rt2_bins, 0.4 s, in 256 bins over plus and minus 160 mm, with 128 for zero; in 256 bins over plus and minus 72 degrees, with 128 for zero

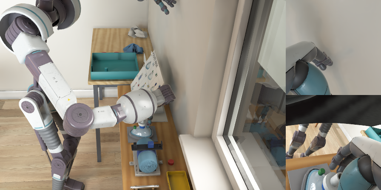R 554 -105 89, -2 4 -100, -87 50 3, 56, tips 21 20 153, 34 96 155, 9 96 155. L 624 168 637, 82 -6 -57, -11 -99 -4, 119, tips 21 13 152, 30 -130 154, 6 -130 154. Camera 773 -1442 1131, -14 83 -54, 98 19 4

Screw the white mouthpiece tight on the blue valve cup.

0 129 128 129 128 129 170 172 128 135 128 128 122 128 128 121 128 128 128 128 128 128 128 0 128 128 128 128 128 128 128 128 128
